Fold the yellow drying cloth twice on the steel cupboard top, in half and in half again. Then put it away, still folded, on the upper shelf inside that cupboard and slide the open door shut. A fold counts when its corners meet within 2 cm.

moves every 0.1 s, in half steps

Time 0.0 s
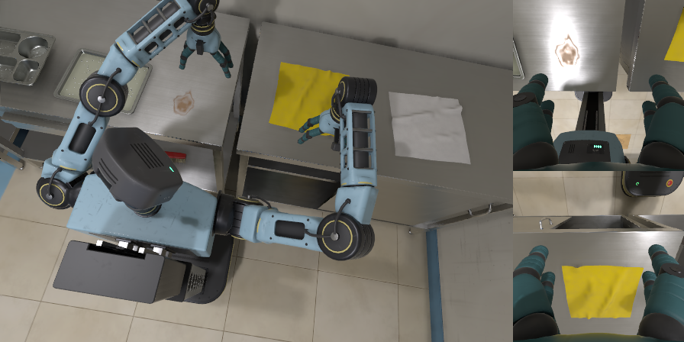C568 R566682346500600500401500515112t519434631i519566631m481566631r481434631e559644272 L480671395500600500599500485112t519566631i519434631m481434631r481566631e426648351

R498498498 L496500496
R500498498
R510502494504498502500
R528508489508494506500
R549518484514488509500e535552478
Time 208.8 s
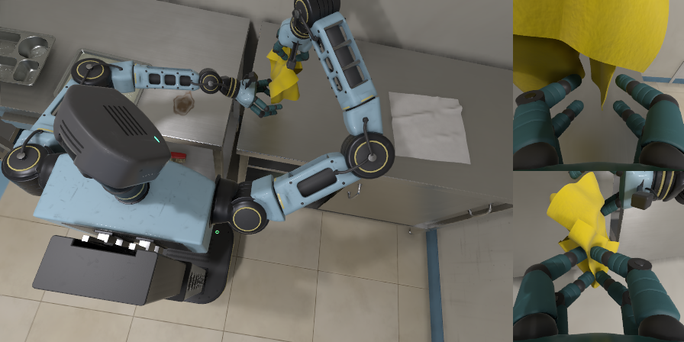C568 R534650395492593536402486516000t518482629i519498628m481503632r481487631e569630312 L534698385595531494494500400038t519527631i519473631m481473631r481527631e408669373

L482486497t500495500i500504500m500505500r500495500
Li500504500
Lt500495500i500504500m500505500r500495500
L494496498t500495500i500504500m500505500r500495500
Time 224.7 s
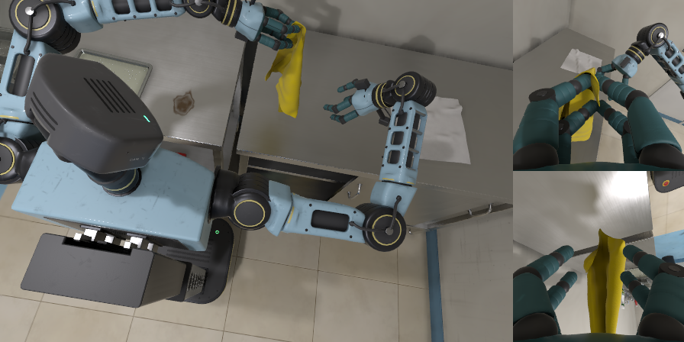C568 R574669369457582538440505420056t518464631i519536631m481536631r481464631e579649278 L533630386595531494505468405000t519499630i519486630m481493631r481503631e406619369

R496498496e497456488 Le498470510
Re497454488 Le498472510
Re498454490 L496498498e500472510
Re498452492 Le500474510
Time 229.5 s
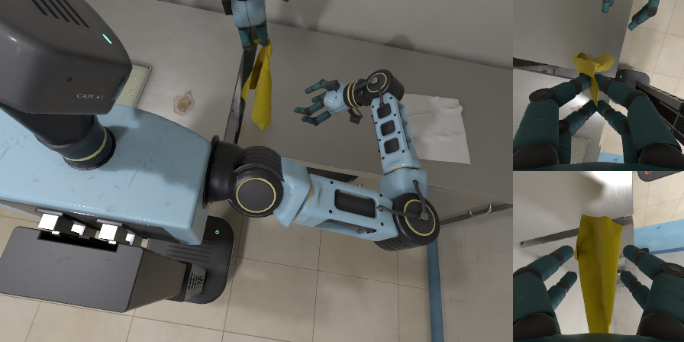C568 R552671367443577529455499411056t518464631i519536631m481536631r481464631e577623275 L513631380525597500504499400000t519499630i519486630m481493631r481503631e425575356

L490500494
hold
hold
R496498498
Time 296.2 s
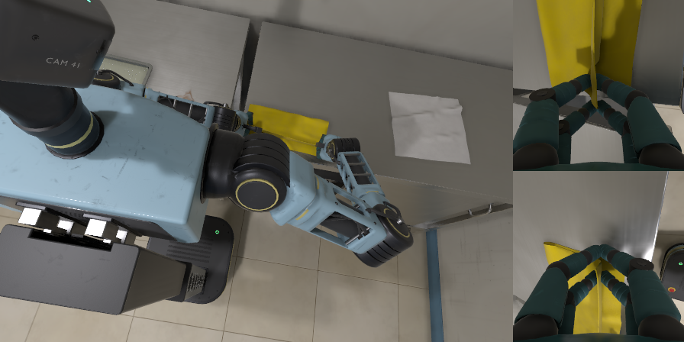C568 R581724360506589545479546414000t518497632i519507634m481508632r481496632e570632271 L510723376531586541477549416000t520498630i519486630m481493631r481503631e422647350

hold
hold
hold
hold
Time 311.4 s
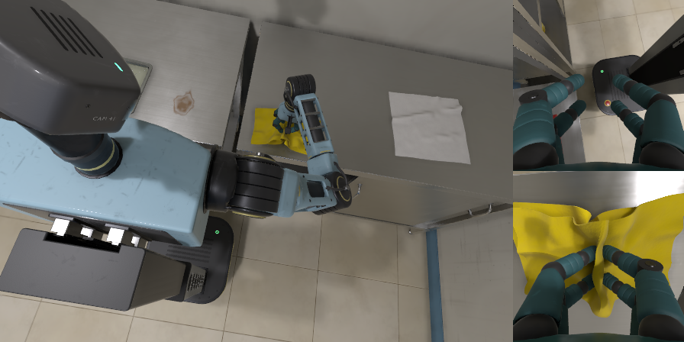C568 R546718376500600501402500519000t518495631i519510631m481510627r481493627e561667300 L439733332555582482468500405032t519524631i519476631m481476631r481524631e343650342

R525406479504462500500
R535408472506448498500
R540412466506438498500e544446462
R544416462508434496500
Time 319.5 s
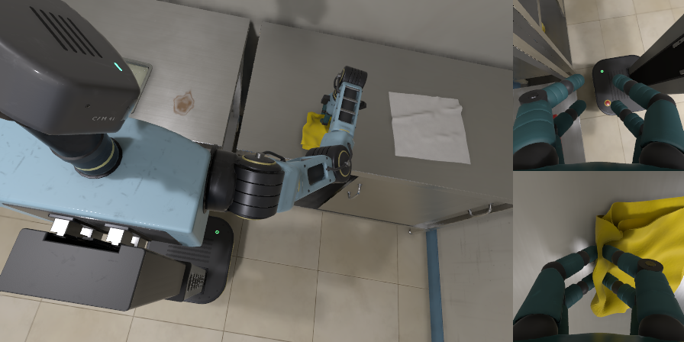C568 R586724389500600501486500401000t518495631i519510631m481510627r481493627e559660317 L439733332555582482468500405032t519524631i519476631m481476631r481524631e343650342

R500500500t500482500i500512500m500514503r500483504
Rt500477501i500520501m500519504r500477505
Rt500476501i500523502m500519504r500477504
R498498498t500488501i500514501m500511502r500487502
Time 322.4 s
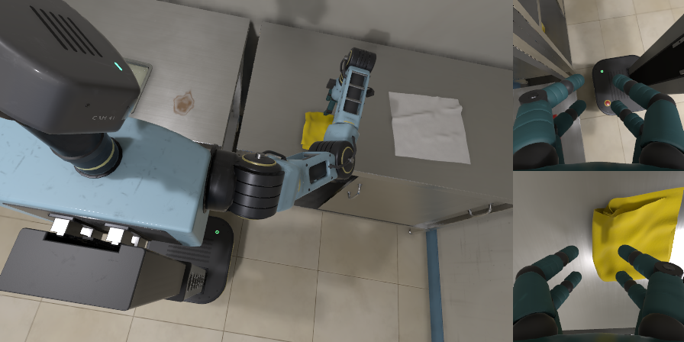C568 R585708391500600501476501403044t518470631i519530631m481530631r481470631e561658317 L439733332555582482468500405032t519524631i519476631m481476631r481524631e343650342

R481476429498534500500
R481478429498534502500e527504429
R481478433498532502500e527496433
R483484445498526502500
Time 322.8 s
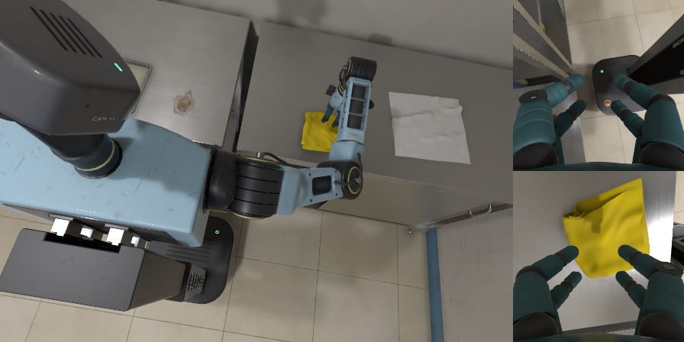C568 R583705381500600501459501409044t518470631i519530631m481530631r481470631e565659306 L439733332555582482468500405032t519524631i519476631m481476631r481524631e343650342

R488488465
hold
R498498492
hold
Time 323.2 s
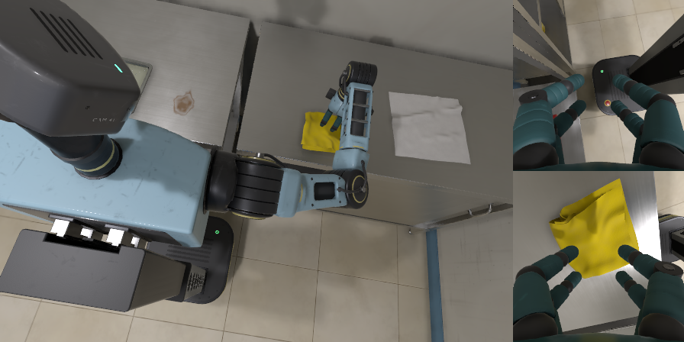C568 R581703376500600501452500412044t518470631i519530631m481530631r481470631e567659302 L439733331555582482468500405032t519524631i519476631m481476631r481524631e343650342

hold
hold
Rt500497501i500503501m500503501r500496501
Rt500480501i500520501m500520501r500480501
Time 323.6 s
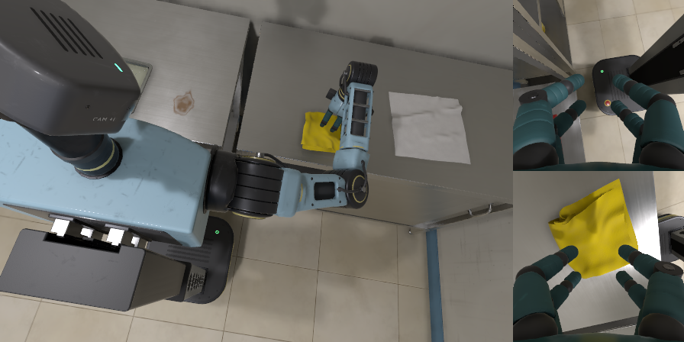C568 R582703376500600500452500412048t518468632i519532632m481532632r481468632e567659301 L439733331555582482468500405032t519524631i519476631m481476631r481524631e343650342

R498498498t500457495i500544495m500541496r500456495
Rt500448486i500556484m500554485r500445484
Rt500458482i500543483m500547480r500457483
Ri500528483r500472484
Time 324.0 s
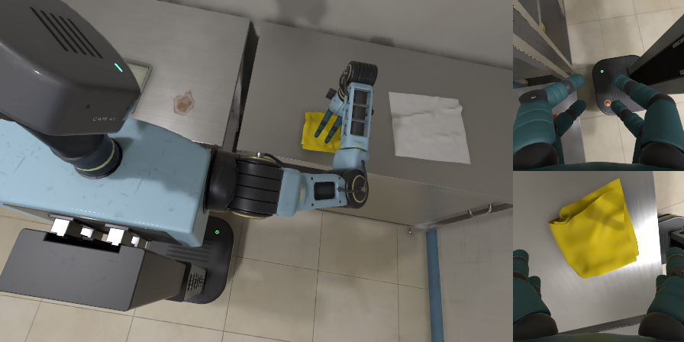C568 R582703376500600500452500412112t518412619i519585620m481585620r481415620e567659301 L439733332555582482468500405032t519524631i519476631m481476631r481524631e343650342

Rt500489491
hold
Rr500498498
R498502496500512500500
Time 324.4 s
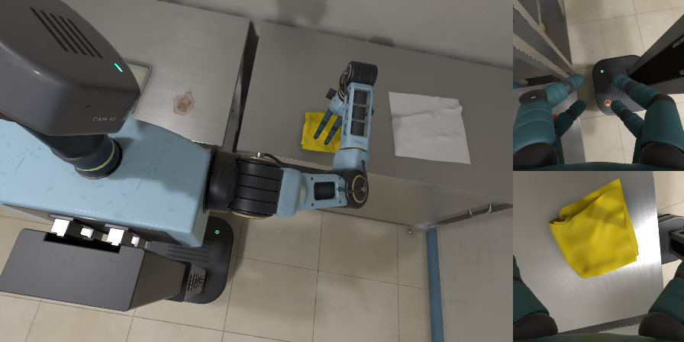C568 R582703376500600500452500412112t518407614i519594613m481593614r481406613e567659301 L439733332555582482468500405032t519524631i519476631m481476631r481524631e343650342

R498510490500532500500
R497516486500550500500
R497520484500562500500
R497520482500568500500
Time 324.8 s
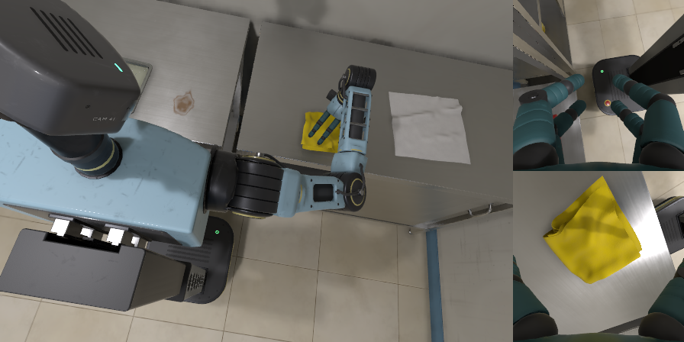C568 R581706375499600500432500427112t518407614i519594613m481593614r481405613e566660300 L439733332555582482468500405032t519524631i519476631m481476631r481524631e343650342

R497522482500570500500
R495522480500572498500e493512484
R495522480500572500500e495510484
R497522480500572500500
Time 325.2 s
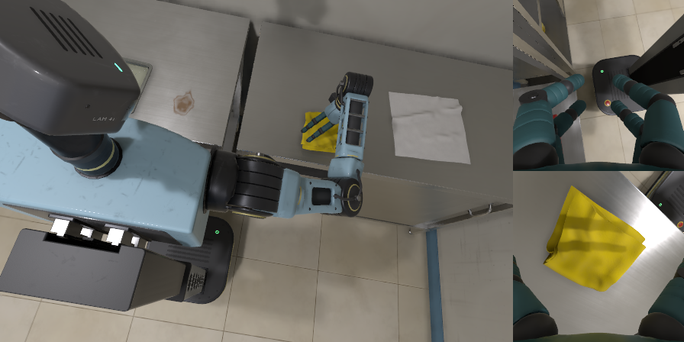C568 R581710372500600501409500459112t518407614i519594613m481593614r481405613e565663297 L439733332555582482468500405032t519524631i519476631m481476631r481524631e343650342

R497522482500572500500
R497522482500570500500
R495520484498566500500
R497516486498554500500e492510490
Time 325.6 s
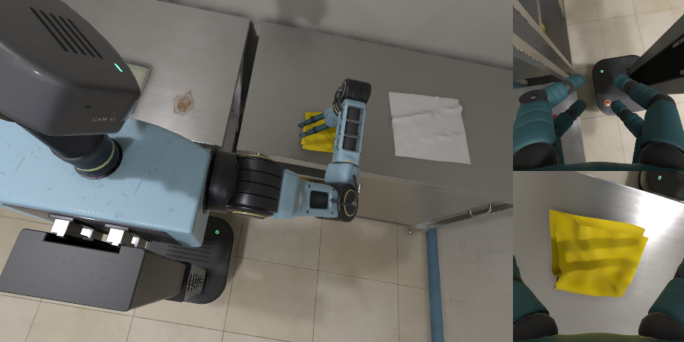C568 R581713370499600501400499495112t518407614i519594613m481593614r481405613e563665295 L439733331555582482468500405032t519524631i519476631m481476631r481524631e343650342

R498510490e498502494
hold
hold
hold
hold
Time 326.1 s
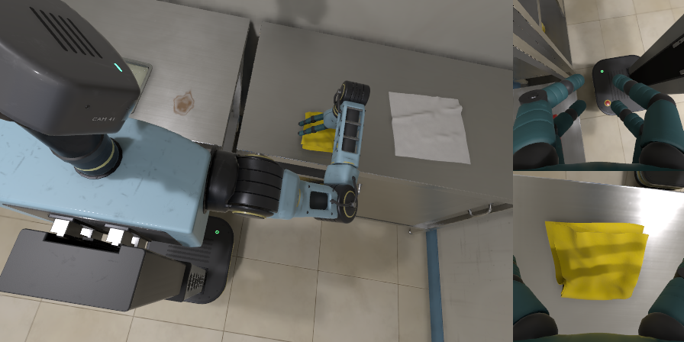C568 R581714369499600500400499505112t518407614i519594613m481593614r481405613e563665294 L439733332555582482468500405032t519524631i519476631m481476631r481524631e343650342

R500516498500504500500
R500532496500508500500
R500548496500510500500
R500552496502510500500
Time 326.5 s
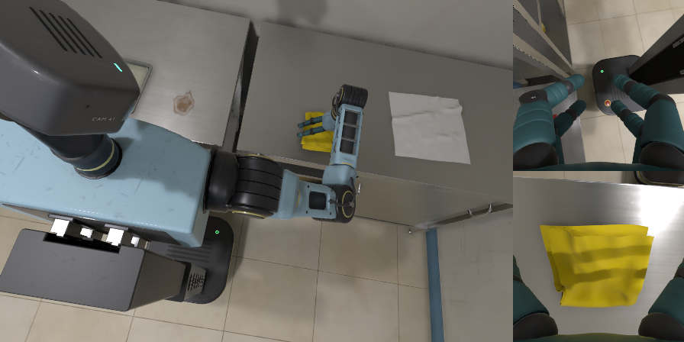C568 R581719369499600500400499509112t518407614i519594613m481593614r481405613e562666295 L439733331555582482468500405032t519524631i519476631m481476631r481524631e343650342

R500554496502510498500
R500552498
R498546498
R498536498500502500500
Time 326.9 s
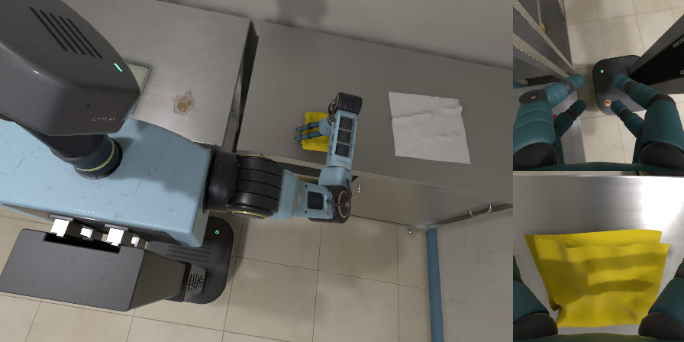C568 R581727369500600500401500513112t518407614i519594613m481593614r481405613e560668295 L439733331555582482468500405032t519524631i519476631m481476631r481524631e343650342

R498522498
hold
hold
hold
hold
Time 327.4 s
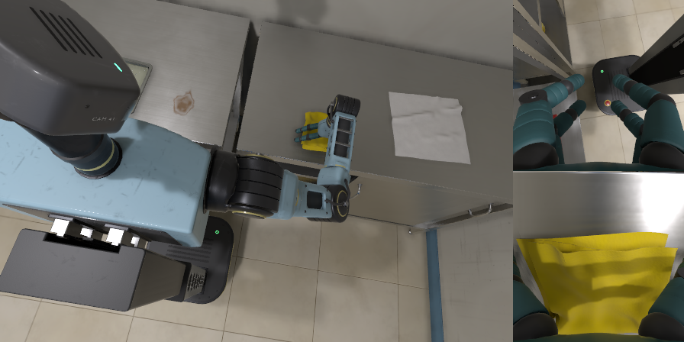C568 R581730369499600500401499513112t518407614i519594613m481593614r481405613e559669295 L439733332555582482468500405032t519524631i519476631m481476631r481524631e343650342

Rt501501502i500498502m500498502r500502502
Rt500506505i500491507m500491507r500509507
Rt500501501i500498502m500498502r500502502
Rt500506504i500491507m500490507r500509507
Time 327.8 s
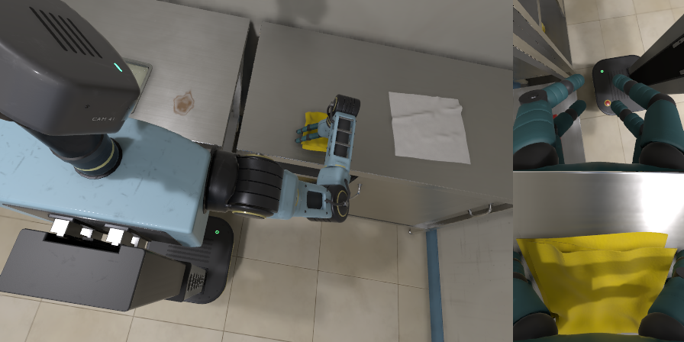C568 R581730369500600500401499513112t518410617i519590617m481589618r481410617e559669295 L439733332555582482468500405032t519524631i519476631m481476631r481524631e343650342

Rt500511507i500482511m500481511r500518511
Rt500515510i500476514m500475514r500524514
Rt500514508i500478511m500477511r500523511
Rt500509504i500486506m500485506r500515506
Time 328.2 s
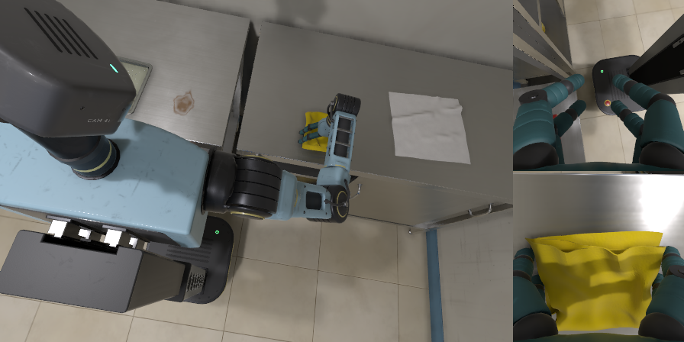C568 R580728369500600501401499513112t518423625i519575626m481574627r481424626e559669295 L438733331555582482468501405032t519524631i519476631m481476631r481524631e343649342

Rt500514506i500485506m500484506r500516506
Rt500507503i500495502m500494503r500506503
Rt500505503i500496502m500496503r500504503
Rt500503502i500497501m500497502r500503502
hold
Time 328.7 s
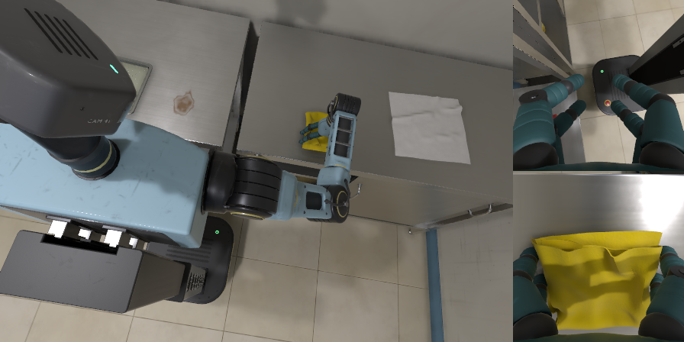C568 R580728369500600501401500513112t518427627i519574627m481573627r481426627e559669295 L438733331555582482468501405032t519524631i519476631m481476631r481524631e343650342

Ri500498501m500497501r500502501
Rt500502501
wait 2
Rt500488493i500499500m500500501r500490494
Rt500483489i500499500m500500501r500489493
Rt500484489i500501500r500489493
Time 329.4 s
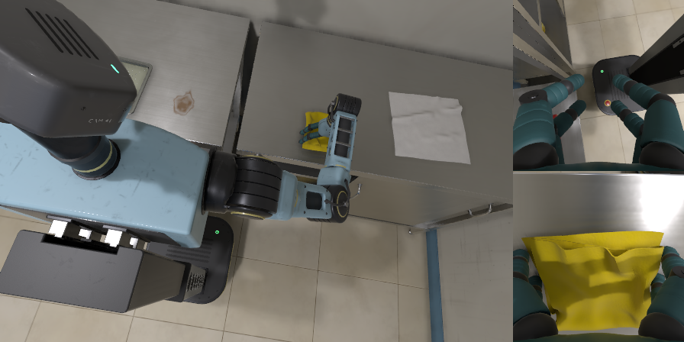C568 R581728369499600501401499513112t518414619i519575626m481575627r481418622e559669295 L439733331555582482468501405032t519524631i519476631m481476631r481524631e343650342

Rt500488491i500499501m500498501r500490493
Rt500494495
Rt500498498i500496502m500496502r500494496
R498508498r500497498
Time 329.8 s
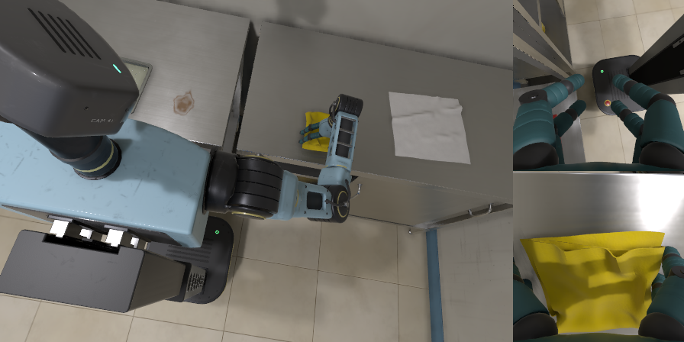C568 R581728369497600501401497513112t518407614i519576626m481575626r481410616e559669295 L439733331555582482468501405032t519524631i519476631m481476631r481524631e343650342

Ri500497501r500499499
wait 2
R496490498
R494472498
R492452498t500499499
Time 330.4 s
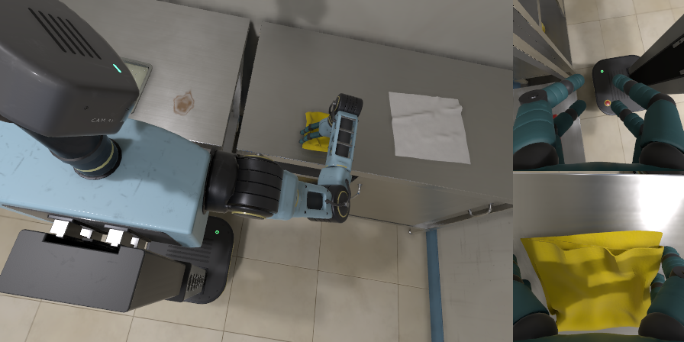C568 R581727369498600501401498513112t518408615i519574626m481573627r481410616e560669295 L439733332555582482468500405032t519524631i519476631m481476631r481524631e343650342

R494440494t500499500
R491440480500498496500t500503502e509492480
R493454470500496496500t500505504
R495472474t500506504
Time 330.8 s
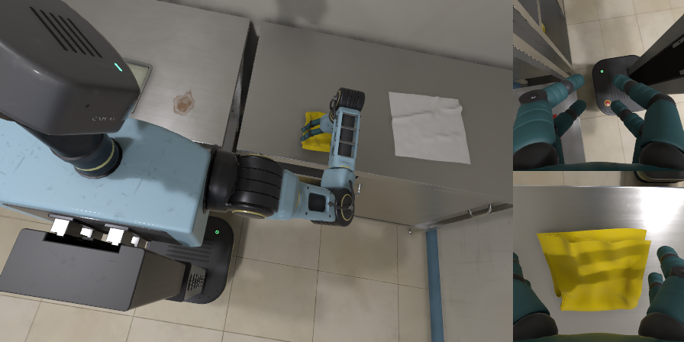C568 R580719367500600501401500512112t518410617i519573626m481572628r481410616e561667292 L439733331555582482468500405032t519524631i519476631m481476631r481524631e343650342

Rt500504503
R498496494498498500500
Rr500500501
hold
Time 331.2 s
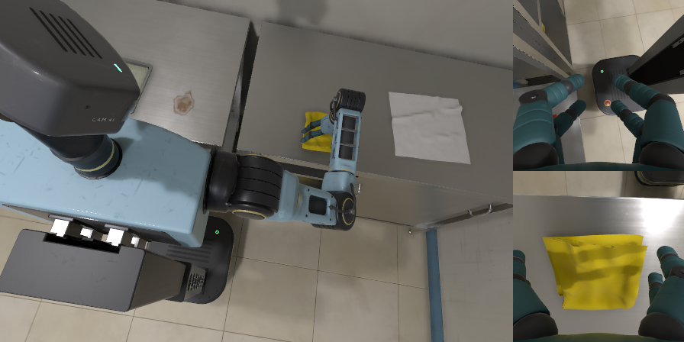C568 R579717365501600500401501511112t518414619i519573626m481572628r481409616e562667290 L439733332555582482468500405032t519524631i519476631m481476631r481524631e343650342

R498498498500500500500t500500501
Rt500502502i500499501r500502502
Rt500507505i500497502m500498501r500509506
Rt500514508i500495503m500496502r500514509
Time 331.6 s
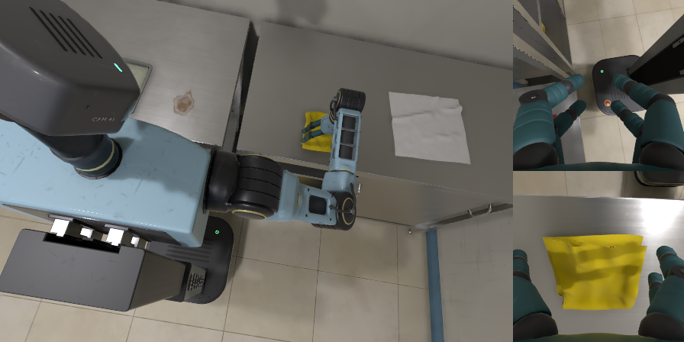C568 R579717365501600500401501511112t518416622i519572627m481572628r481412619e562667290 L439733331555582482468500405032t519524631i519476631m481476631r481524631e343650342

Rt500517509i500494504m500494503r500520512
Rr500517509
Ri500497502r500512506
hold
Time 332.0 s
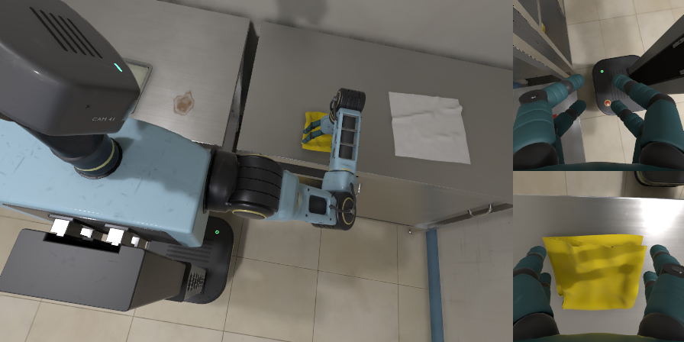C568 R579717365501600500401501511112t518433630i519567631m481567631r481431630e562667290 L439733332555582482468500405032t519524631i519476631m481476631r481524631e343650342

Rt500501501
Rt500503500i500497500m500497500r500504500
R500498494t500513500i500488500m500488500r500513500
R499498488498498500500i500488500m500488500
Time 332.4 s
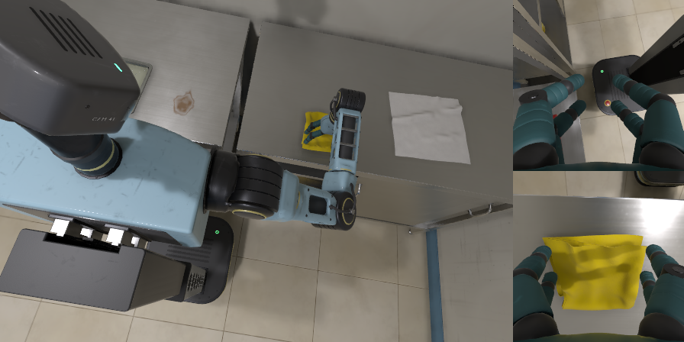C568 R579717365501600500401501511102t518441631i519560631m481560632r481440631e562667290 L439733332555582482468500405032t519524631i519476631m481476631r481524631e343650342

R499498484t500512500i500489500m500489500r500511500
R497498482496498500500t500512500i500489500m500489500r500511500
R497498482496498498500t500512500i500489500m500489500r500511500
R497496482496498498500t500512500i500489500m500489500r500511500
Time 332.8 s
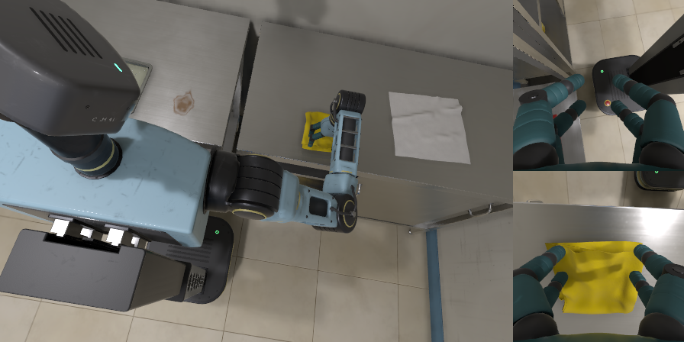C568 R579717362501600498401501510075t518456631i519547631m481547632r481453631e562666289 L439733331555582482468500405032t519524631i519476631m481476631r481524631e343650342

R499496480496498498500t500512500i500489500m500489500r500511500
R499498480494498500500t500512500i500489500m500489500r500511500
R499498480t500505500i500489500m500489500r500511500
R497498480494498500500t500505500i500495500m500495500r500505500
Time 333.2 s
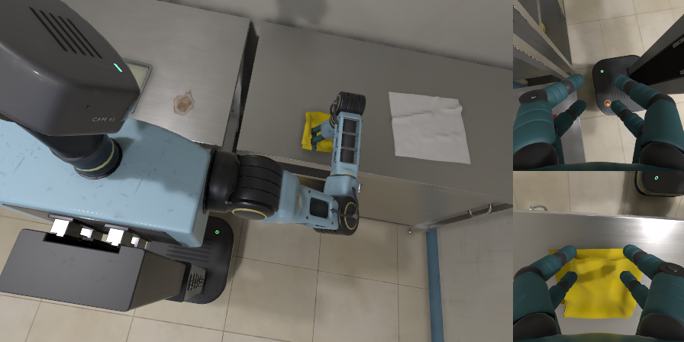C568 R579717360501600496400502509051t518467631i519535631m481534632r481465631e563666287 L439733332555582482468500405032t519524631i519476631m481476631r481524631e343650342

R497498480i500495500m500495500r500505500
R497498480496498500500i500497499m500497499r500503499e510490490
R499498480496498500500t500506499i500489498m500489498r500511498e514484489
R499498482496496500500t500501500i500498500m500498500r500502500e516480489
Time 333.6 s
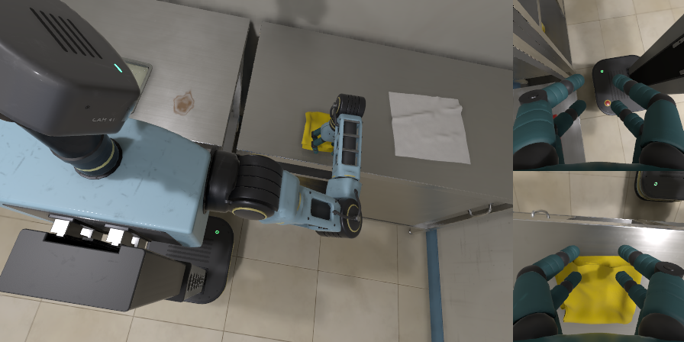C568 R579717357501600493400502508040t518472631i519528630m481528631r481472630e564664285 L439733331555582482468500405032t519524631i519476631m481476631r481524631e343650342

R499500482496498500500i500499500e512484491
R497506486496498500500r500498501
R498510490m500501500
R498514494
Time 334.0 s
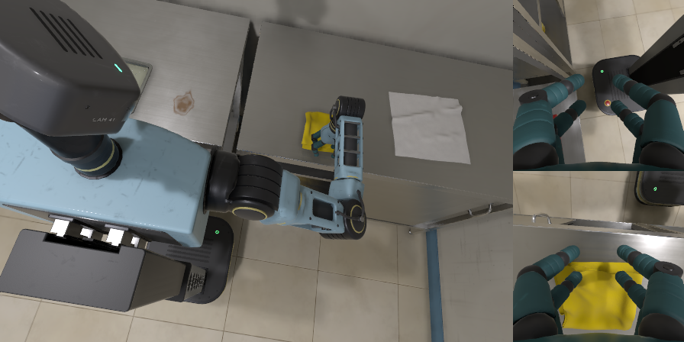C568 R579718355501600491400502507042t518471631i519529631m481529631r481471631e565663284 L439733331555582482468500405032t519524631i519476631m481476631r481524631e343650342

R498516496
R498516496
R498516498
R500516498
